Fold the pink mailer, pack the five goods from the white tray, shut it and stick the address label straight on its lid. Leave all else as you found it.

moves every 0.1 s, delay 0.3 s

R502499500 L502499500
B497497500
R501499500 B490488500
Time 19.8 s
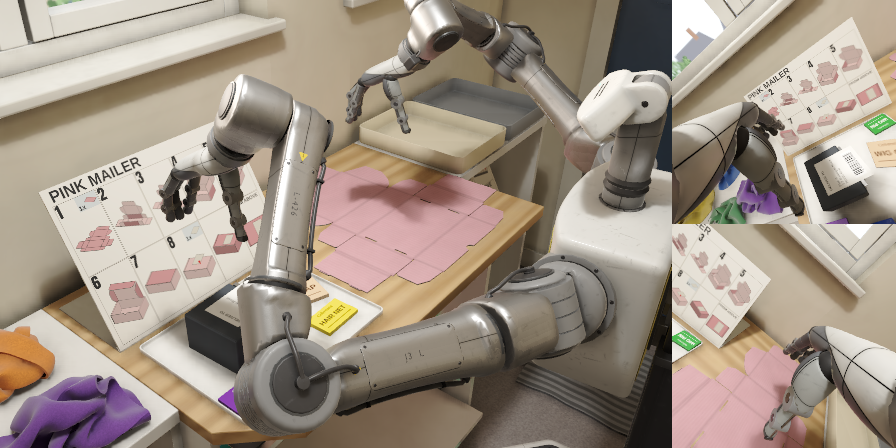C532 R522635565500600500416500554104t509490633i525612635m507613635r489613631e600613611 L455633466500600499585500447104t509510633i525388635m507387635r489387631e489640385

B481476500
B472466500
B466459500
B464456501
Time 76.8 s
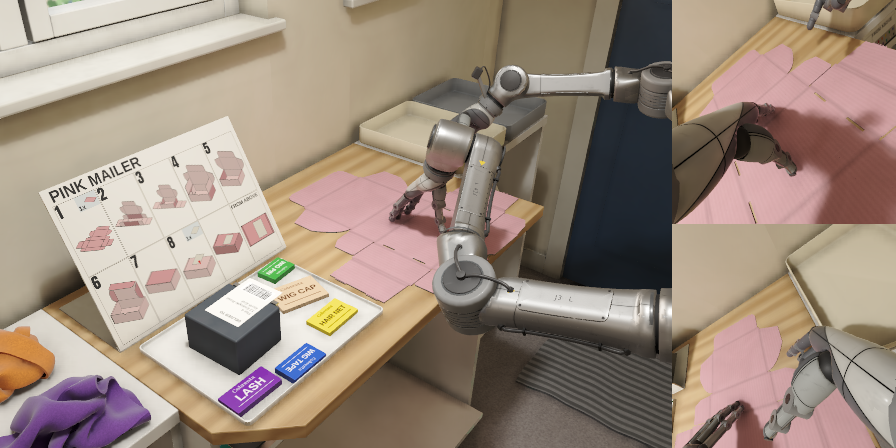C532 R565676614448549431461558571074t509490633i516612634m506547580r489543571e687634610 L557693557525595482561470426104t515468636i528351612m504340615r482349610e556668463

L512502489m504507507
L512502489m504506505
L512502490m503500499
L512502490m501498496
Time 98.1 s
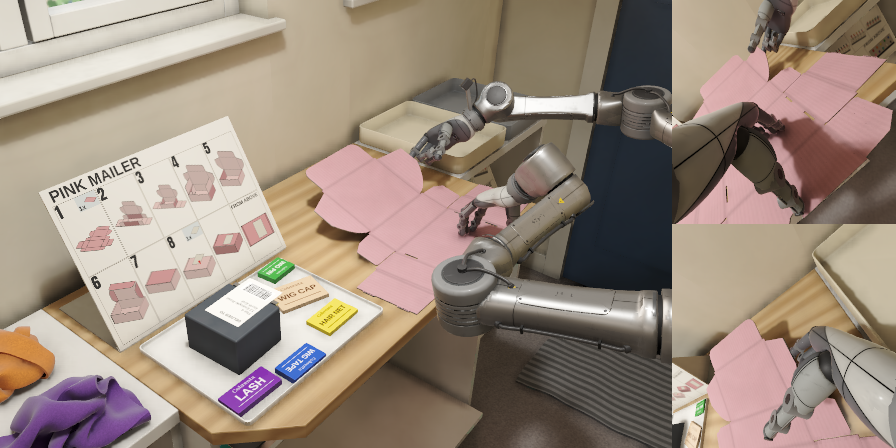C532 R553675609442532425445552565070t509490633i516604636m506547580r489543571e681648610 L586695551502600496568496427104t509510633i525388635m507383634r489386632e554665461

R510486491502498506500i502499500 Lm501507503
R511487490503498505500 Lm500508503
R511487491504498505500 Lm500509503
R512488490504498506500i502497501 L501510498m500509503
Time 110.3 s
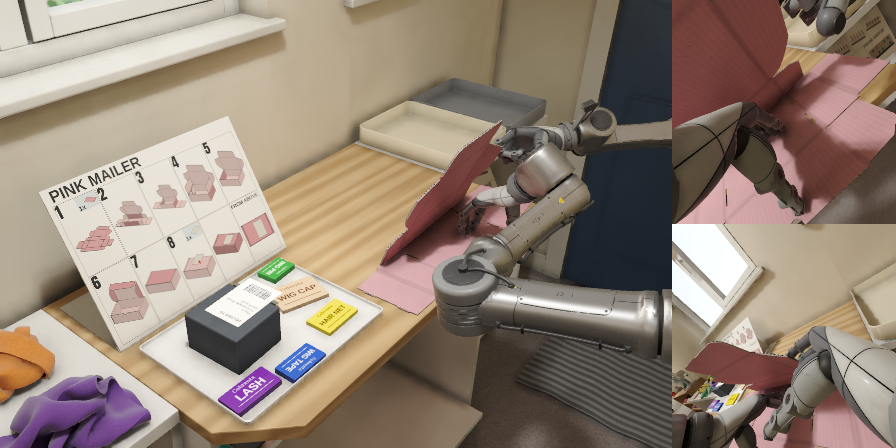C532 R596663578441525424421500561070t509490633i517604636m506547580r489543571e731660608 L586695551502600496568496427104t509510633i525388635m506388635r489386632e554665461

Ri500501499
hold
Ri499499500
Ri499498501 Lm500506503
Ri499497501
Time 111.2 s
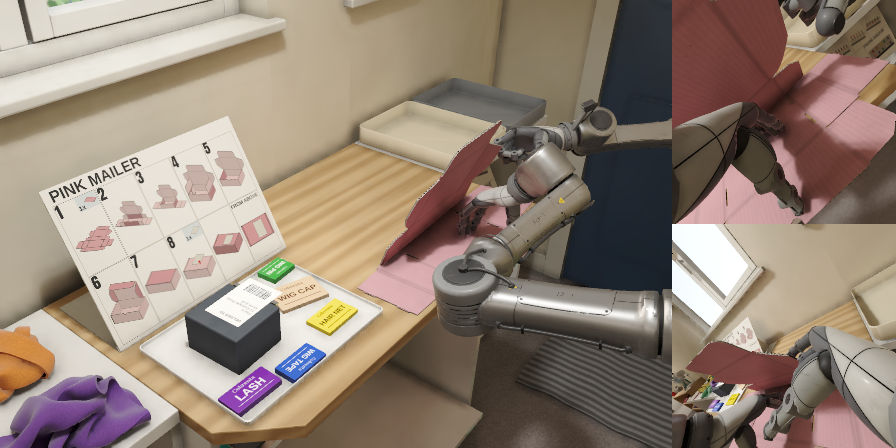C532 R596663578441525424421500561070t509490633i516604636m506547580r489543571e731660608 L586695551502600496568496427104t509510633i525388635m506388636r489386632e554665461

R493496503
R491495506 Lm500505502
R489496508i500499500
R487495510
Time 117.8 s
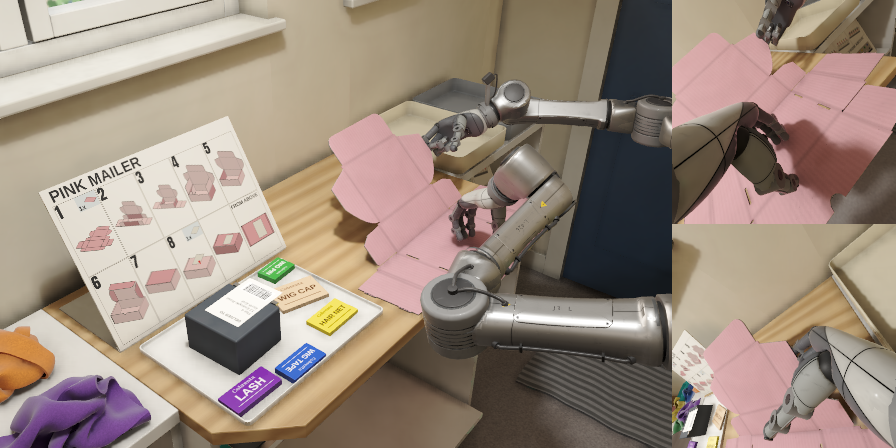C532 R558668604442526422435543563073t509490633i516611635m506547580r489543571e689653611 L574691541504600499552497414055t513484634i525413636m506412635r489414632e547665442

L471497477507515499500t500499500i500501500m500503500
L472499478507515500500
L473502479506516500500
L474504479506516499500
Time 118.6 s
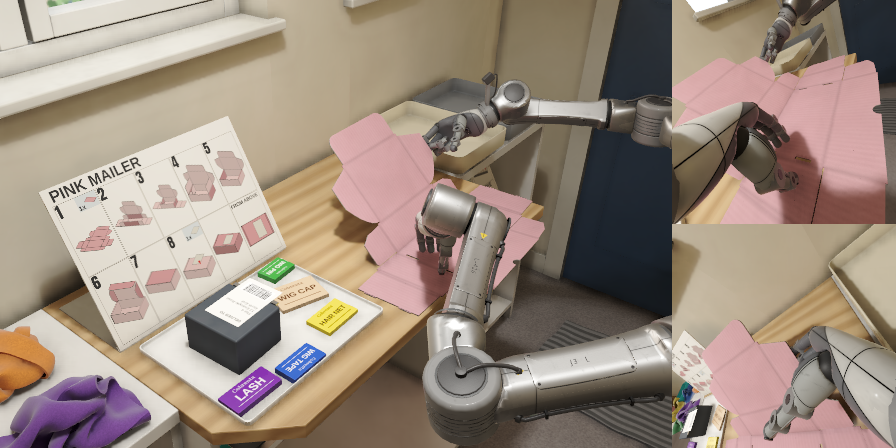C532 R557668605442526422435543563073t509490633i516611635m506547580r489543571e689653611 L551691524508599515507514401048t513481634i525417636m506416635r489415632e546667405

L476507481506516500500
L475506481506516500500
L475507481505516500500
L478509482504514500500t499507501
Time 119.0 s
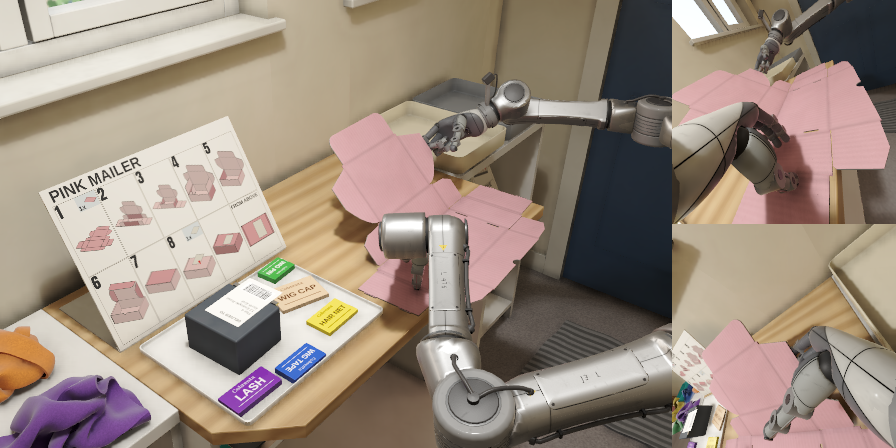C532 R557668604442526422435542563073t509490633i516611635m506547580r489543571e689653611 L540694516512597522483524404046t514479634i525417636m506416635r489415632e547667397

L482510484504511500500t498512501
L487509488503508500500t497517502
L491508491501506500500t496522503
L495508495500504500500t495526503
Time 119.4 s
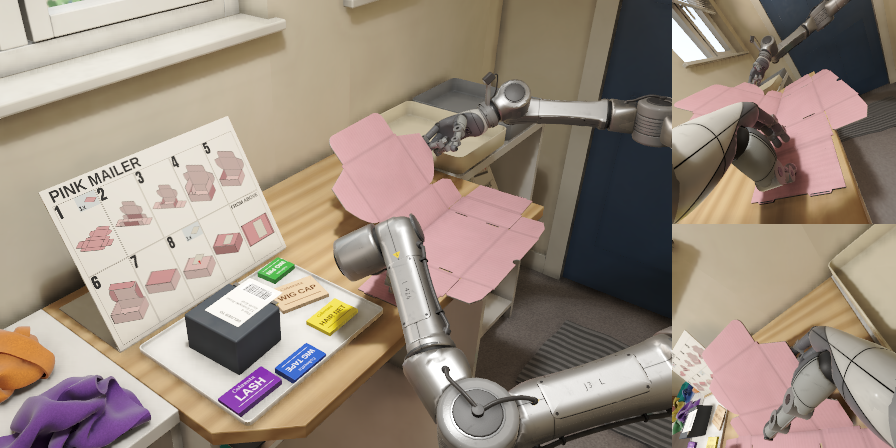C532 R558668605442526423435542563073t509490633i516611635m506547580r489543571e689653611 L531695509517595527464532412035t516468631i525417636m506416635r489415632e548670397

Lt495529503
Lt494532503
Lt494535502
Lt498510502i500499500
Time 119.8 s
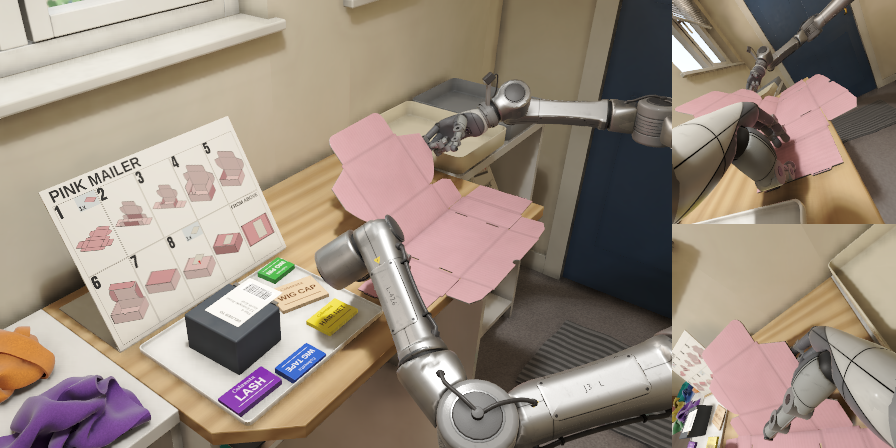C532 R558668605442525422435542563073t509490633i516611635m506547580r489543571e689654611 L529695507519594528459534415034t516467631i525417636m506416635r489415632e548671398

Lt500499502i500489500m500495501
Lt504478500i501470496m500478503r499487501
Lt508455490i503448483m499452497r497461496
L502506501t512439472i503445472m499438483r494443483
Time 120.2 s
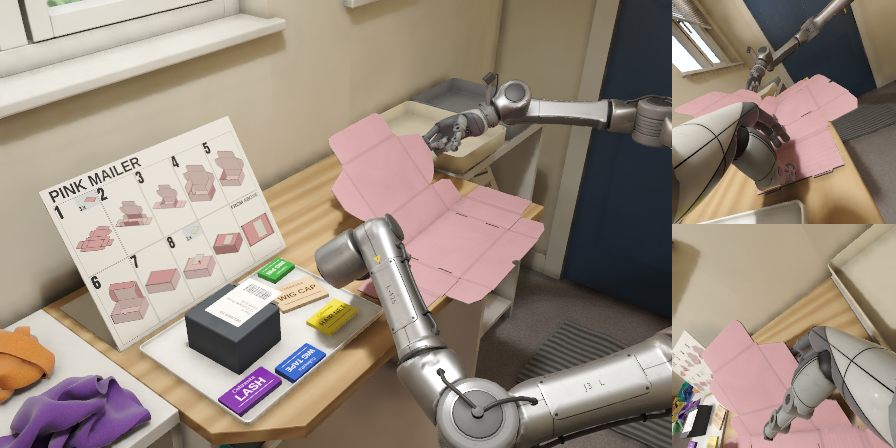C532 R558668605442526422435542563073t509490633i516611635m506547580r489543571e689654611 L529695506519594527460533415035t516466631i525413636m506415636r489415632e548671398

R501499499 Lt511452471i502464476m498451478r494449475
Lt506475481r496476485
Lt502494495i500496495m500489491r498490491
Lt500498498i501503503m500503502r499497498
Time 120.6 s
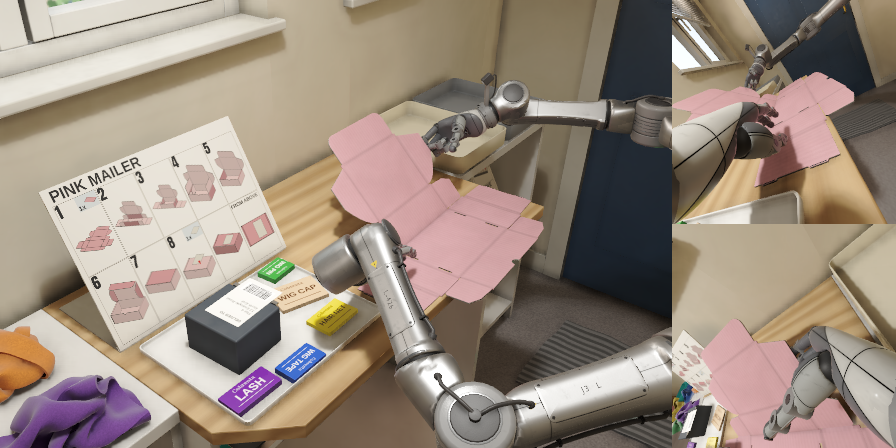C532 R557668605442526422435543563073t509490633i516611635m506547580r489543571e689653611 L529697507519594527459533415040t528405610i529350610m505348623r483356617e548672398

Lt500502499i502514513m500554522r501526516
Lt499509499i503521518m501605499r505586515
Lt497516499i502524517m501600452r508607470
Lm500554438r506572438
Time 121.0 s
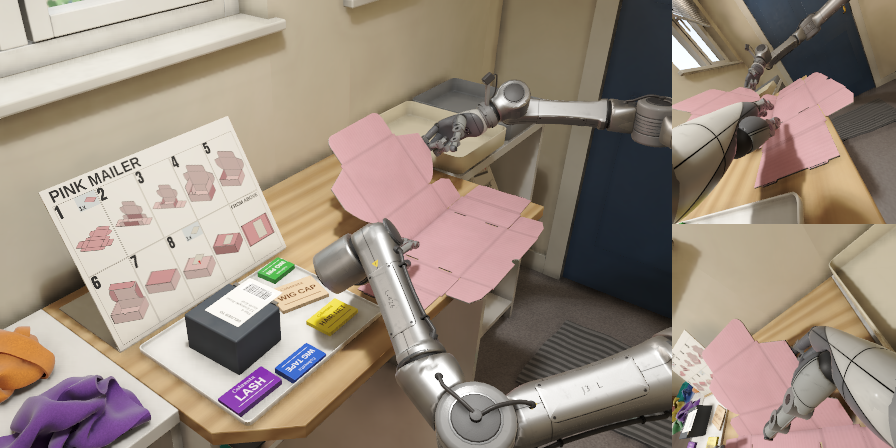C532 R557668604442526422435542563073t509490633i516611635m506547580r489543571e689653611 L529697506519594527459533415027t530398603i530352612m505358628r481354616e548672398

Lt499506499i500511505r503522445
Lt499504502i499507503
hold
L501501499t500502501r500500498
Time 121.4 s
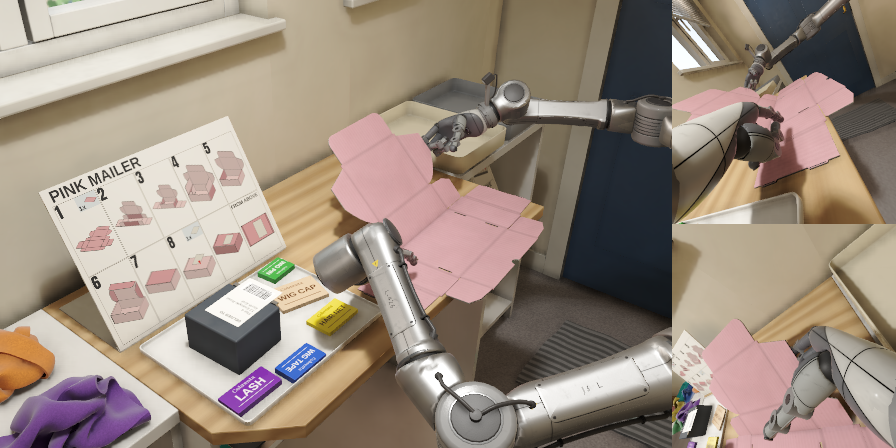C532 R557668604442526422435542563073t509490633i516611635m506547580r489543571e689653611 L529697506519594527459533415000t528413602i532378630m506457577r489460567e548672398

L502505499501499501500t500501499
L502510498502499502500m500500497
L502512498502499503500
L501511498502498503500e502505495
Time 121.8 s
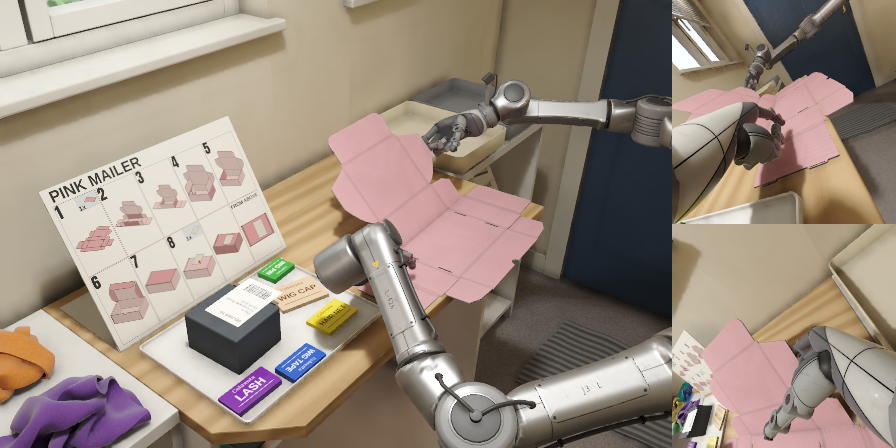C532 R557668604442526422435543563073t509490633i516611635m506547580r489543571e689653611 L529698506518594528460533415000t527414602i531381631m506458576r490460563e548672397

L501507498502499502500m500500497
hold
hold
L501499500m501500497
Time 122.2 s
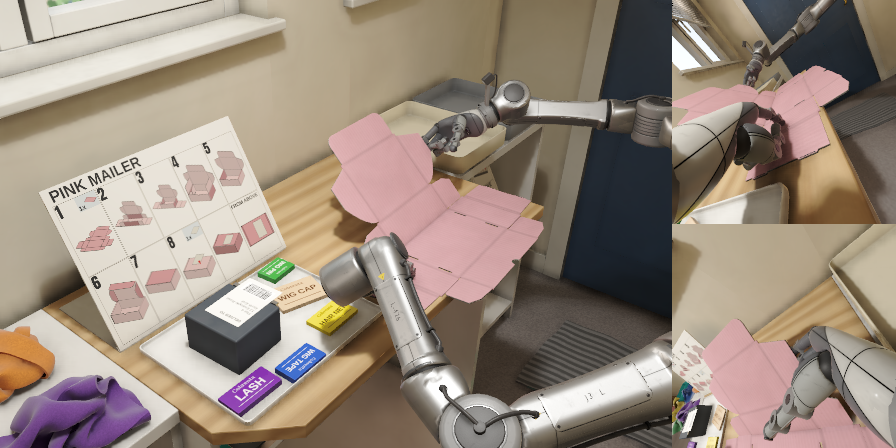C532 R557668604442526422435543563073t509490633i516611635m506547580r489543571e689654611 L529703506514594530460534415000t527415602i531381631m505457574r490460563e550675394

hold
hold
L501499500m500500497
hold
L501500500
Lm500500498
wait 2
L501500500
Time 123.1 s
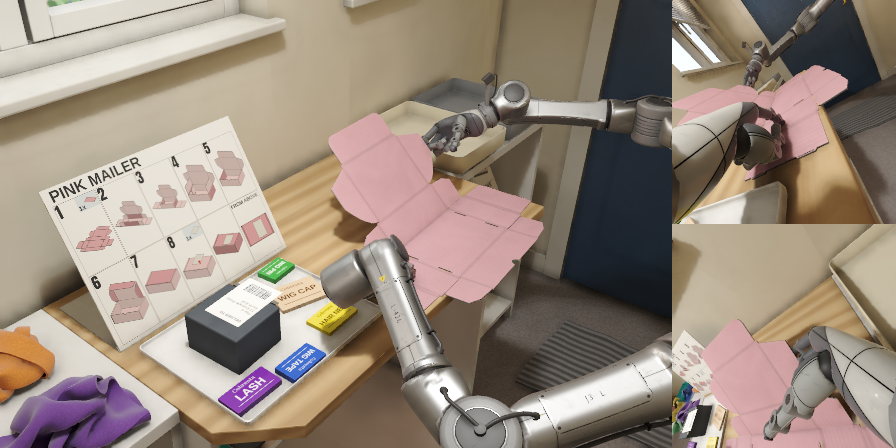C532 R557668604442526422435542563073t509490633i516611635m506547580r489543571e689654611 L529703506514594531460534415000t527415602i531381631m506457570r490460563e550675395

L501503500
L501506499
L501507499
L501507500
L501507500i501504502
L501508500
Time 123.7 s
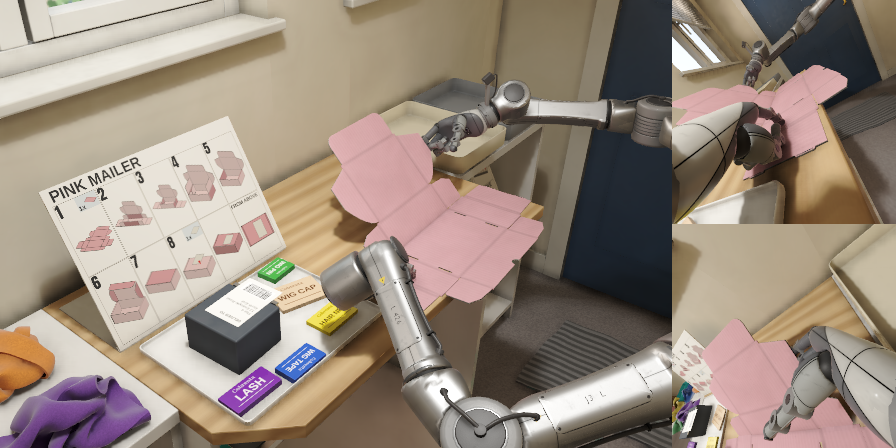C532 R557668604442526422435542563073t509490633i516611635m506547580r489543571e689654611 L529704506515594532460535415000t527415602i531379630m506457570r490460563e550676395

L501509500i500506503
L501509500t500501502i500507503
L502509500
L502510501t499502503i500510503
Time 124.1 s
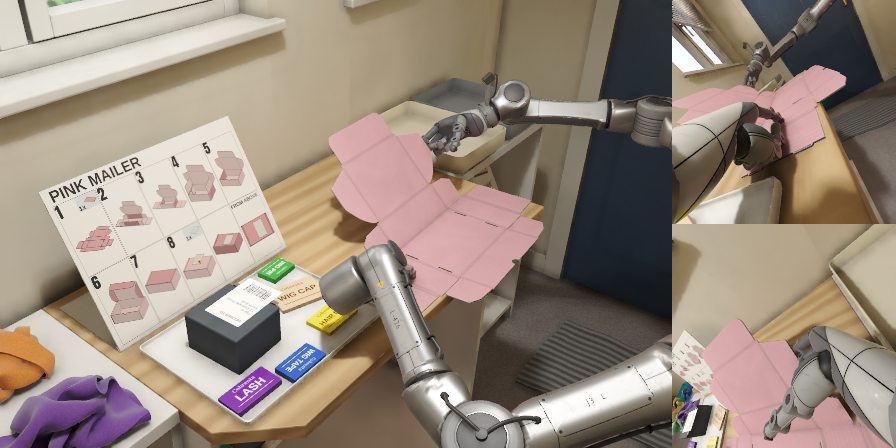C532 R557668604442526423435542563073t509490633i516611635m506547580r489543571e689654611 L529705506515593533460536416000t528414600i531377629m506457570r490460563e550677394

Lt499503504i500511504
Rm500500499
Lt499504505
Li499512504
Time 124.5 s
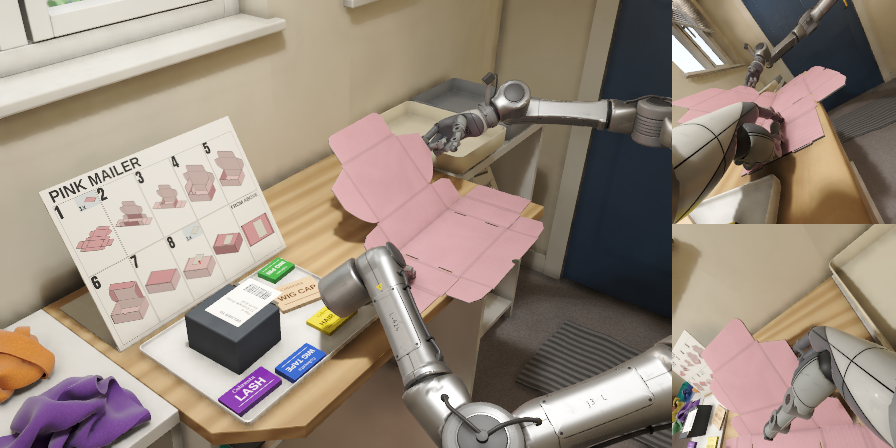C532 R557668604442526423435542563073t509490633i516611635m506547580r489543571e689654611 L529705506516593534461537416000t528413600i532377629m506456569r490460563e550677395

Lt499504505i499513504
Lt499504505i499513505
R501498499 Lt499505505
R503494496502498502500m500500501 L501511500t499505505i499513505
R508490493504497505500 Li499515505
R514487490505497507500 Lt499505506i499515505
R520486487505497508500 Li499516505
R524486484506497509500 Li499516505
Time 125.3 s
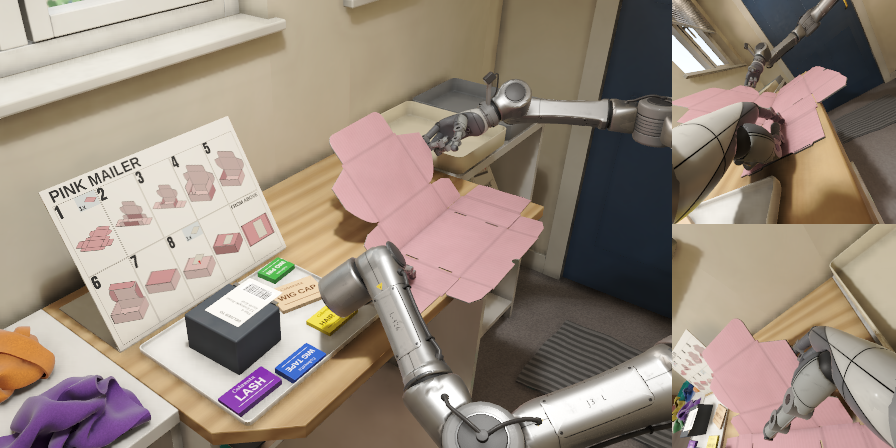C532 R559665603443526422432538562073t509490633i516611635m506547580r489543571e691654611 L529705506516593534460538416000t527414601i531378630m506457569r490460563e550677395

R527488482506497509500e530502501 L501511500t499505506i499517505
R529491480507496509500 Lt499505506
R528495480507496509500 Lt499505506i499517505
R528499480506496509500 Lt499505505i499518505
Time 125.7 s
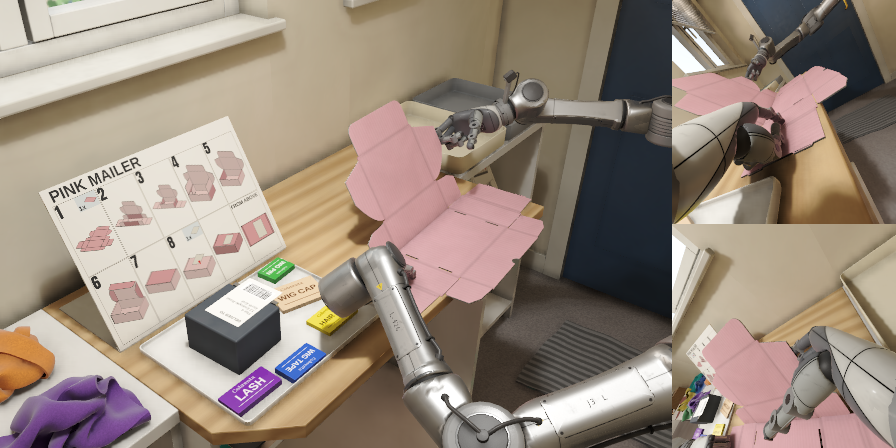C532 R568660597443526422426525563073t509490633i516611635m506547581r489543571e703654612 L529705506516593534461538416000t527414602i531379630m506457569r490460563e550677395

R527501480506496509500 L501511499
R526503481506496509500 Lt499505505i498518505
R524505483504497506500i500502499
R520505485 Li498518505
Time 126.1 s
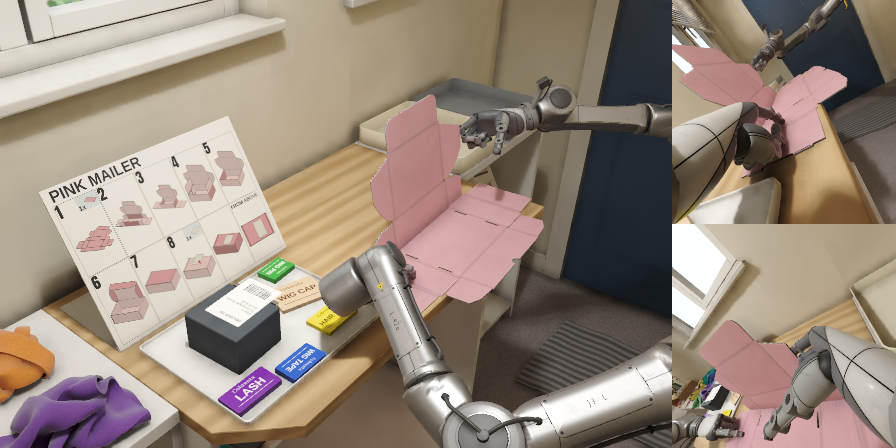C532 R580659589443526422421509561073t509490633i516612634m506547581r489543571e716658611 L529704506516593534461538416000t527415603i531380630m506457569r490460563e550677395

R515503487 Lt499505504
R509502491 L500511499i499519505
R504502495
Ri500504499
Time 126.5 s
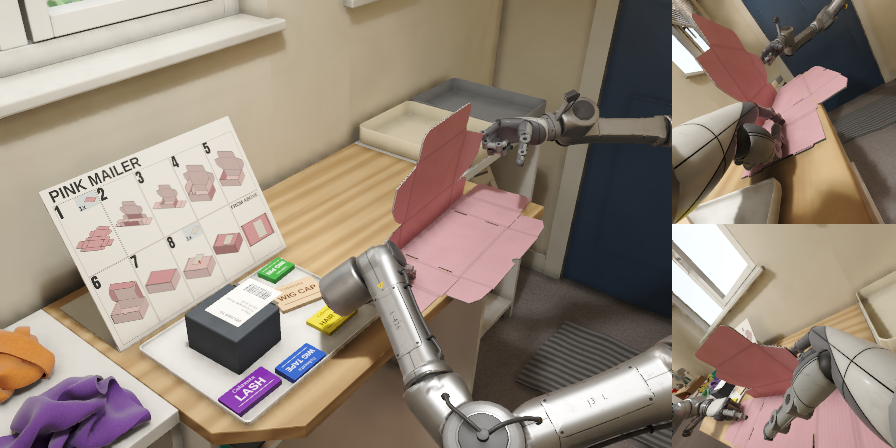C532 R590660582443526422419500559073t509490633i516611635m506547581r489543571e725661609 L529704507516593534461537416000t527415603i531380630m505457569r490460563e550677395

R500500499 Lt499504504
Ri500504499
Li498519506
hold
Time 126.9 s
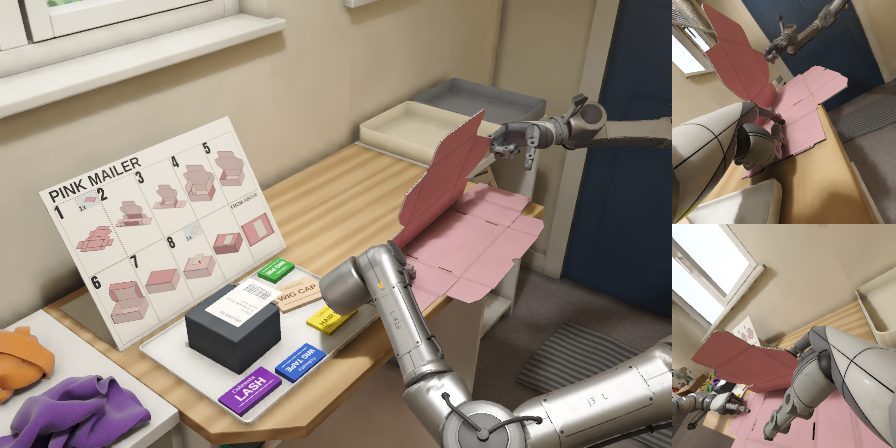C532 R592661581443526422419500559074t509490633i516612634m506547581r489543571e727662609 L529704507516593534461537416000t527416602i531381630m505457569r490460563e550677395

Ri500499500 Lt499503504i498520506
Ri500498501
Ri501497501 Li498519505
hold
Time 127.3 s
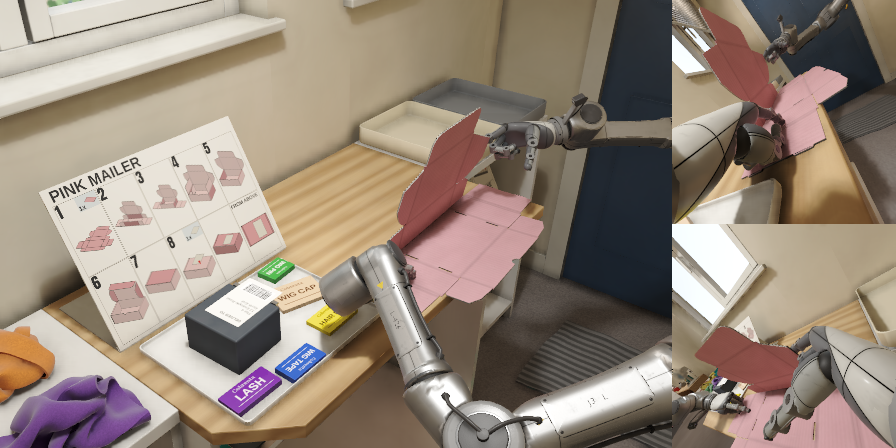C532 R592661581443526422419500559075t509490633i516616633m506547581r489543571e726662609 L529704507516593534461538416000t527416602i531381631m505457569r490460563e550677395

Ri501496501
Ri500497501 Li498520505
Ri500497501
Lt499502503
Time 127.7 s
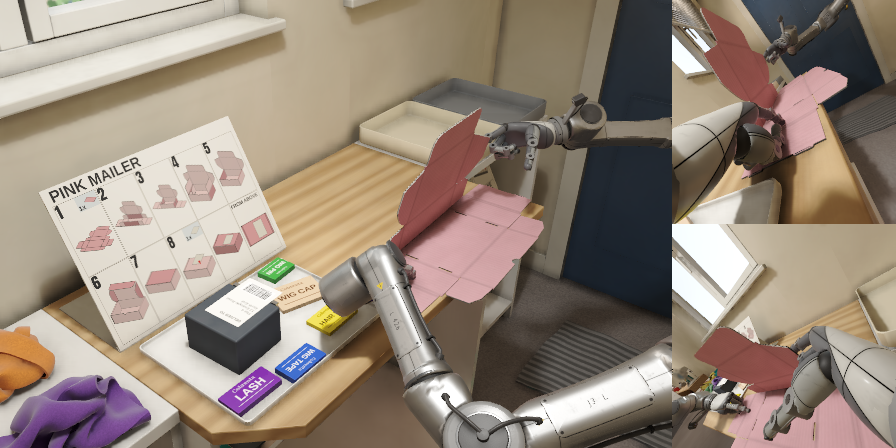C532 R592661581443526422419500559074t509490633i517614633m506547581r489543571e726662609 L529704507516593534461538416000t527416603i531381631m505457569r490460563e550677395

Ri500497501
hold
hold
Lt499502502
hold
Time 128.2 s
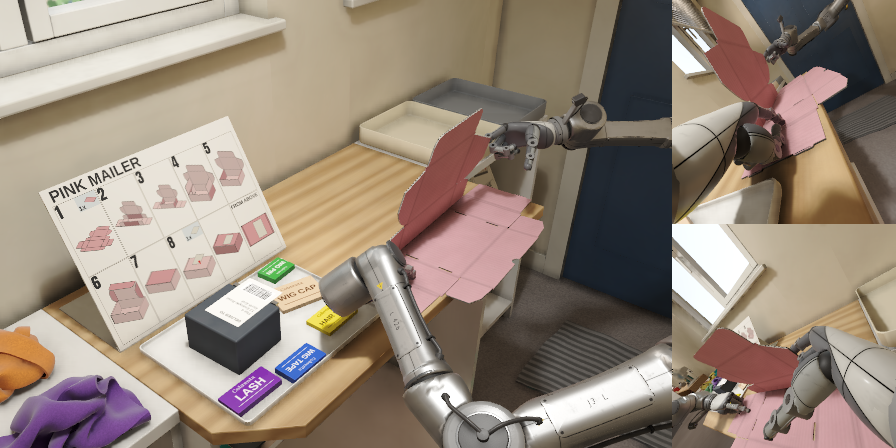C532 R592661581443526422419500559074t509490633i517612634m506547581r489543571e726662609 L529704507516593534461538416000t527415603i531381631m505457569r490460563e550677395

Ri500497500
Ri500496501 Lt500502501i498521504
Ri500495501
Ri500494502
Ri500494502 Li498522505
Ri500494502
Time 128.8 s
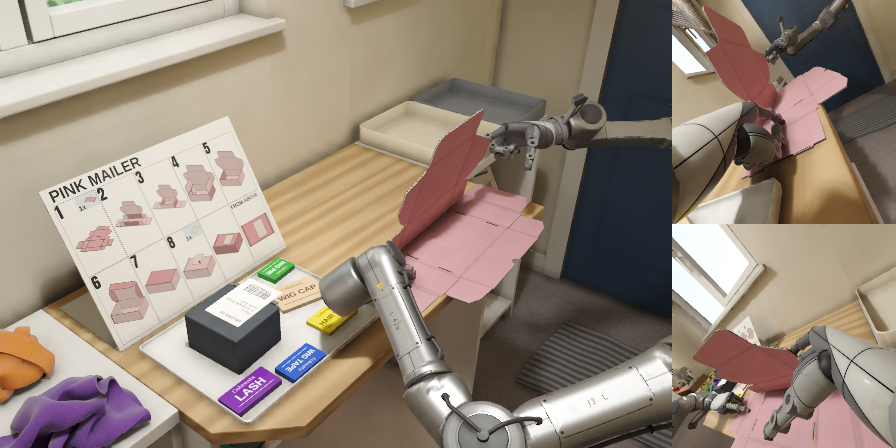C532 R592661581443526422419500559073t509490633i516611634m506547581r489543571e727662609 L529704507516593534461538416000t527415602i531381630m505457569r490460563e550677395

Ri500494501
Li498523506
hold
Ri501498501 Lt499502503
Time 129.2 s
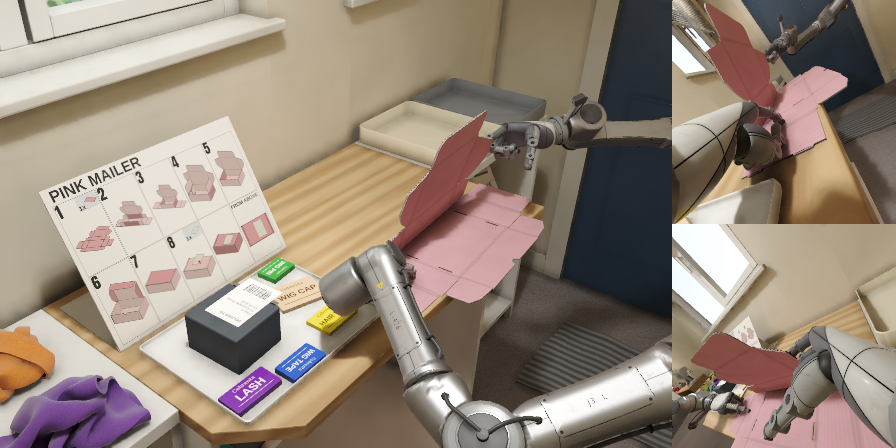C532 R592661581443526422419500559070t509490633i516606636m506547581r489543571e727662609 L529704507516593534461538416000t527415602i531381630m505457569r490460563e550677395

Li498522506
Ri501497501
Lt500501503
Ri500498500
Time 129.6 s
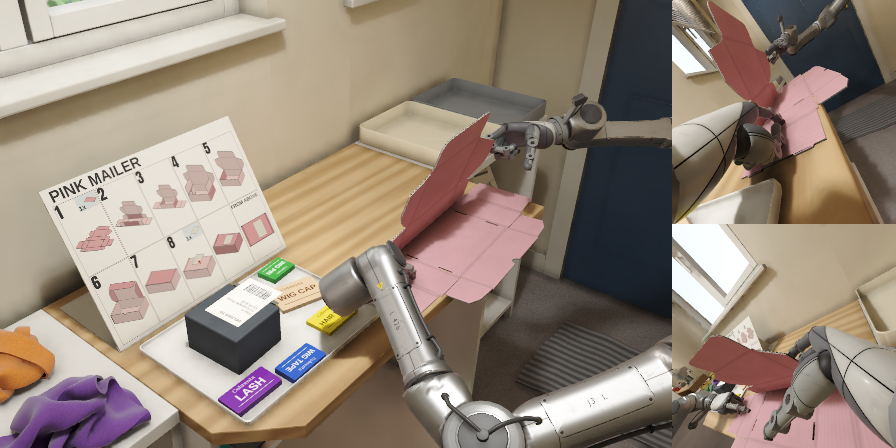C532 R592661581443526422419500559070t509490633i517604636m506547581r489543571e727662609 L529704507516593534461538416000t527415602i531381631m505457569r490460563e550677395

Ri500499500
Lt500502501
Ri499500500
Ri500499500
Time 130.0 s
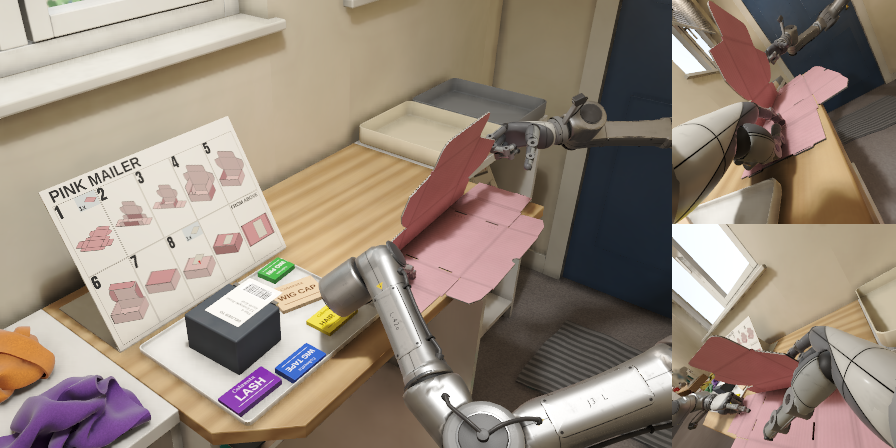C532 R592661581443526422419500559069t509490633i517603636m506547581r489543571e727662609 L529704507516593534461538416000t527415603i531381631m505457569r490460563e550677395

Ri500499500 Li497523506
hold
hold
hold
hold
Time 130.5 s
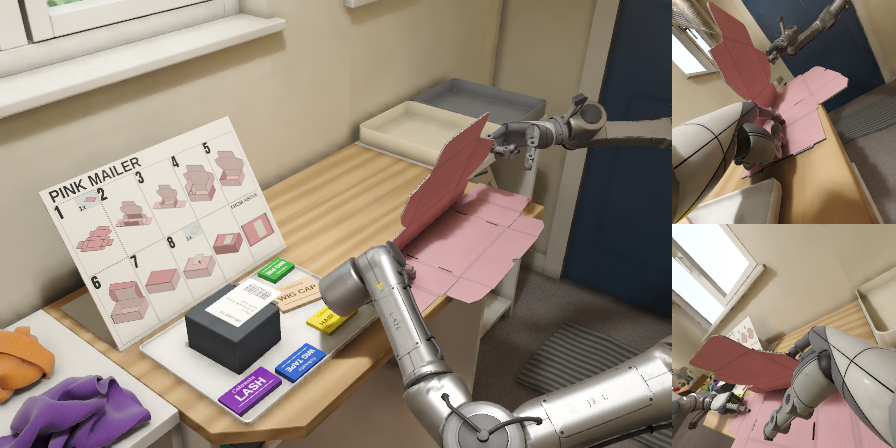C532 R592661581443526422419500559070t509490633i516604636m506547581r489543571e727662609 L529704507516592534461538416000t527415602i531381631m505457569r490460563e550678395

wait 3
Ri501498501
hold
Ri501497501 Li497524505
Lt500501501
Ri500498500
Ri499499500
Ri499500500 L500511498
hold
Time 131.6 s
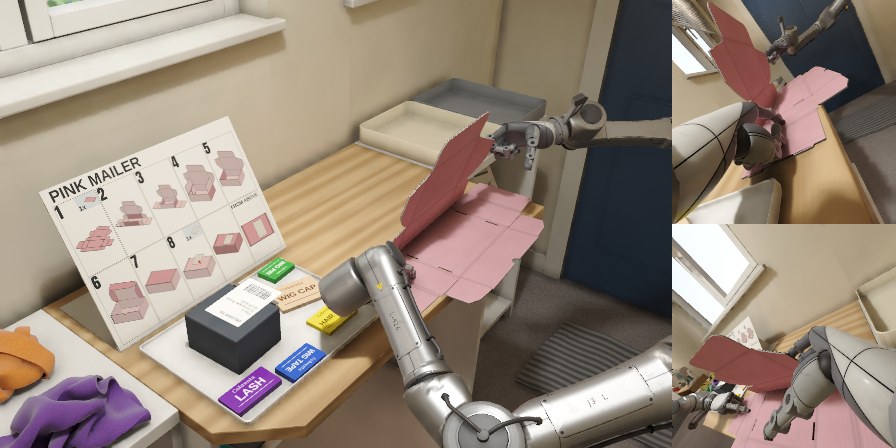C532 R592661581443526422419500559070t509490633i517604637m506547581r489543571e727662609 L529704507516592534461538416000t527415602i531381631m505457569r490460563e550678395

Ri500499500
Ri500499500
hold
hold
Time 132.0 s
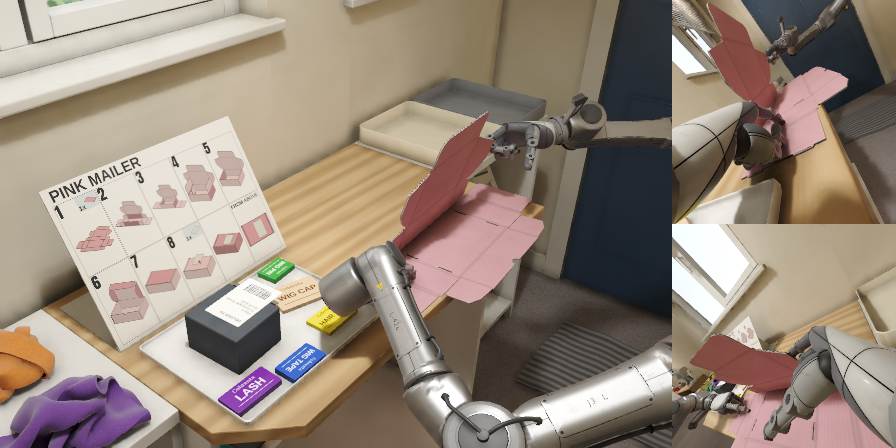C532 R592661581443526422419500559070t509490633i516605636m506547581r489543571e727662609 L529704507516592534461538416000t527415602i531381631m505457569r490460563e550678395

Ri501499500 Li498523506
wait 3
Ri500497501
hold
Ri500496501
hold
hold
Li497524505
hold
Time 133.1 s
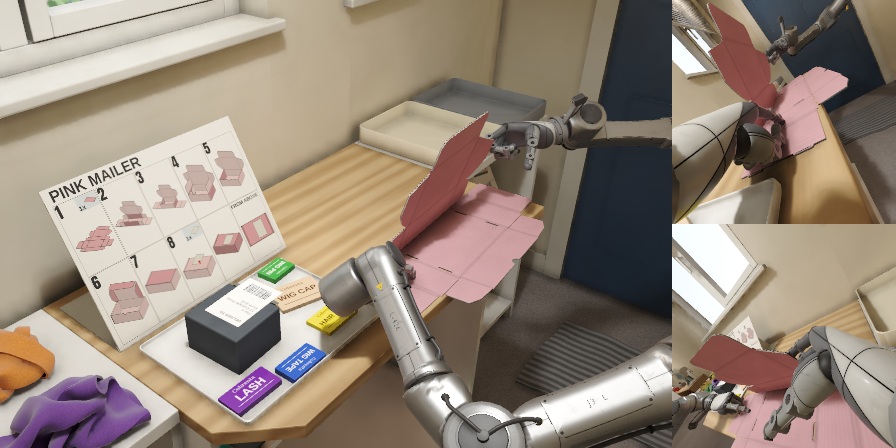C532 R592661581443526422419500559070t509490633i517604636m506547581r489543571e727662609 L529704507517592535461538416000t527415602i531381631m505457569r490460563e550678395

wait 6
Lt500500501
hold
hold
hold
Lt500501500
Li498523505
hold
hold
hold
hold
hold
Li498524506
hold
hold
hold
hold
hold
Li497524506
hold
hold
hold
hold
Lt500501502
Li497524505
hold
hold
Ri499498500
hold
hold
hold
Ri501497501 Lt500501500
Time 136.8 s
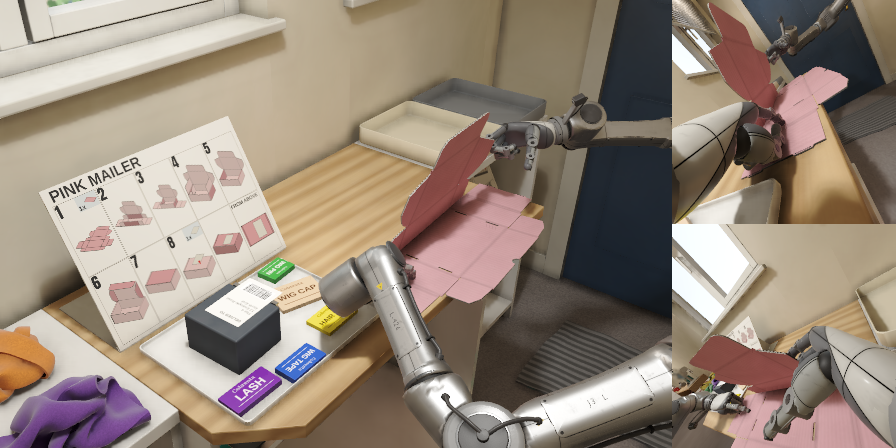C532 R592661581443526422419500559070t509490633i516604636m506547581r489543571e727662609 L529704507516592534461538416000t527415603i531381631m505457569r490460563e550678395

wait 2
Lt500500501
Li498524506
hold
Ri501498500
hold
Ri501499500
hold
Ri500498501
hold
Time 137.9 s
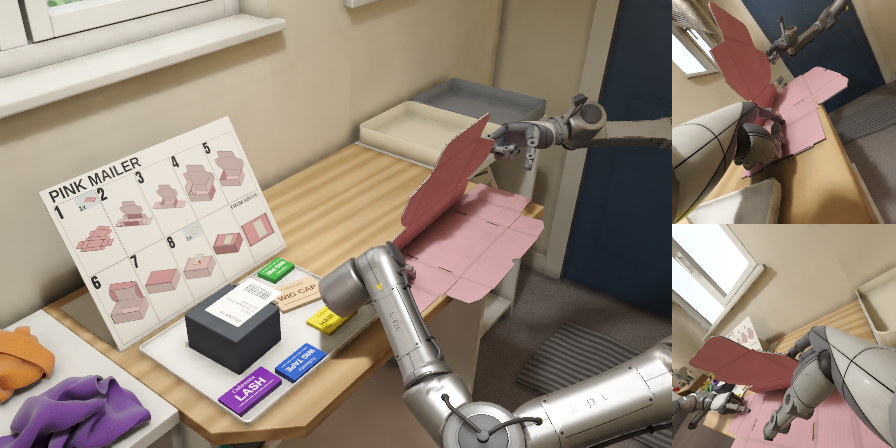C532 R592661581443526422419500559069t509490633i517603636m506547581r489543571e727662609 L529704507517592535461538416000t527415602i531381631m505457569r490460563e550678395

Ri500497501 Lt500501500i497524505
hold
Ri500498500
Ri500499500
Ri499500500
hold
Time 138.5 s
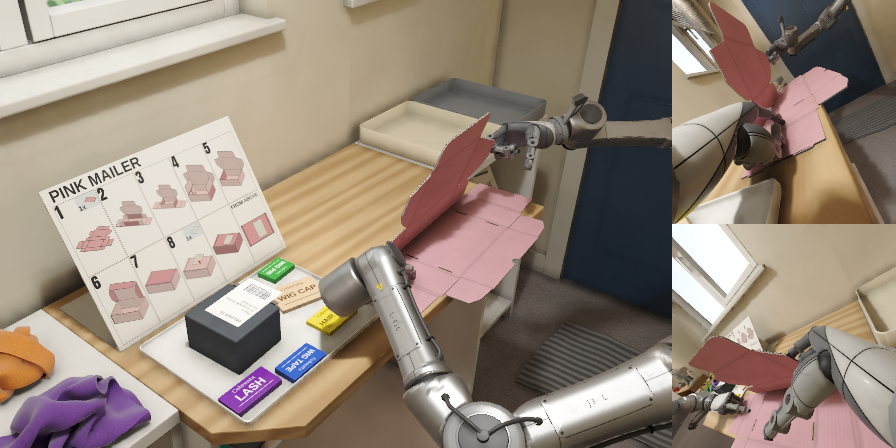C532 R592661581443526422419500559069t509490633i517602637m506547581r489543571e727662609 L529704507517592535461538416000t527415602i531381631m505457569r490460563e550678395

Lt500501501
Ri500499500
Ri501500500
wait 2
Ri500499500 Lt500501502
